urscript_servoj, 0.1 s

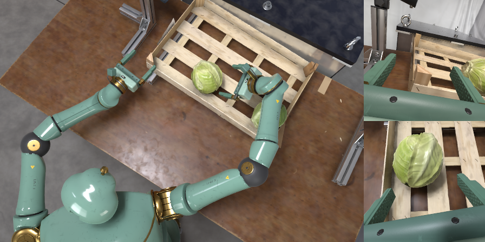R joints 29 122 -14 68 -36 86 -113, 601 -561 904, 55 46 -69, 75 -63 18, 110. L joints 138 -8 -107 65 -1 -21 -54, 755 -252 915, 61 -79 -1, -79 -61 0, 96. Torso joints 5. Camera 192 -272 1912, 28 -7 -96, -23 -97 0
servoj([0.5142, 2.1276, -0.2384, 1.1821, -0.6287, 1.4989, -1.9703]) # right
rq_move(0) # right
servoj([2.4017, -0.1433, -1.8686, 1.1298, -0.0167, -0.3715, -0.9383]) # left
rq_move(32) # left
set_torso([0.005])

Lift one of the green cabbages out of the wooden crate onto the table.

servoj([0.5088, 2.1188, -0.2350, 1.2030, -0.6235, 1.4658, -1.9565]) # right
